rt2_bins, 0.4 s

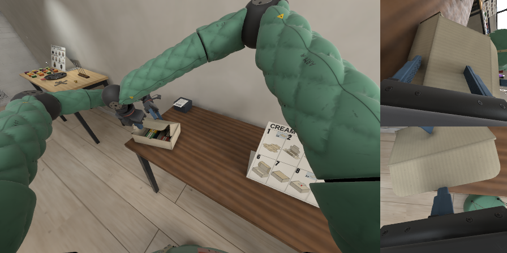R 621 253 206, 30 -8 -95, -25 -97 0, 0. L 809 213 108, -67 -56 -49, -67 18 72, 90. Base. Head 0 41. Camera 149 6 630, 74 0 -67, 0 -100 0

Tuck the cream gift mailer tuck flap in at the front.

0 132 127 128 128 128 128 255 129 128 127 128 128 128 47 128 128 128 128 128
